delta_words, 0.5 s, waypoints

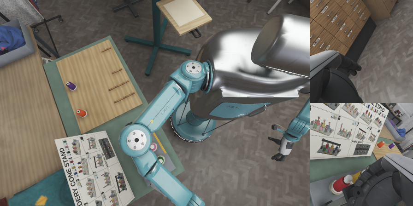R 0 741 -134, 0 100 0, -89 0 46, 20, tips 16 29 124, 21 64 125, 4 64 124. L 681 942 9, 0 100 0, 2 0 100, 96, tips 15 12 123, 21 -106 124, 4 -106 125. Base. Camera 928, -3 95 31, 100 3 0

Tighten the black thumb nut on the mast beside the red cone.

R right 0 ccw 27 open 8t500496500i500504500m500503500 L right 0 tipaway 0 B499500500
